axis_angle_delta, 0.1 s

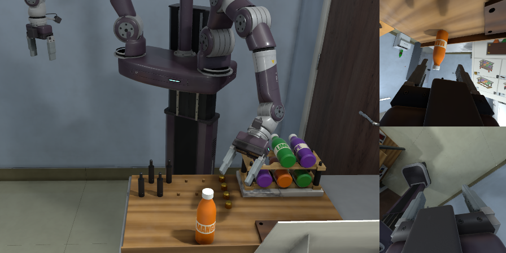R 213 -512 317, 0 0 -100, 0 -100 0, 94. L 425 425 172, 78 -14 -60, 16 99 -3, 71. Base. Camera 1273 692 752, -80 -40 -44, -46 89 4

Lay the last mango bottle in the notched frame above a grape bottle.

right position: 0.0 0.0 0.0
left position: 3.1 -1.3 -0.3; rotation: 0.21 -0.49 -0.85 4.6
base: 0.0 0.0 0.0
